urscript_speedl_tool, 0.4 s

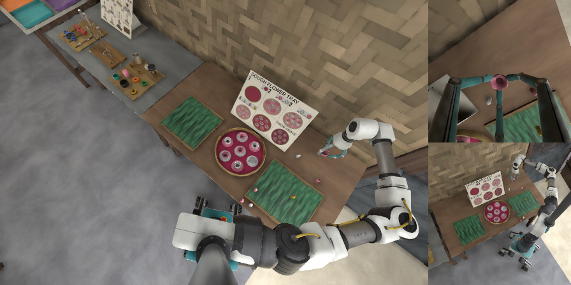R 600 984 359, 1 100 0, -23 0 -97, 34, tips 0 -24 199, 21 12 199, -20 11 199. Base. Camera 1076, -1 92 39, 100 1 0

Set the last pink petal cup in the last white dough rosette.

speedl(in_tool([-0.238, 0.066, -0.001, -0.02, -0.01, -0.26]), a=5)
rq_move(227)
set_thumb([0.000, 0.004, -0.003])
set_index([-0.005, -0.002, -0.001])
set_middle([0.005, -0.004, 0.000])
set_base([0.000, 0.000, 0.000])
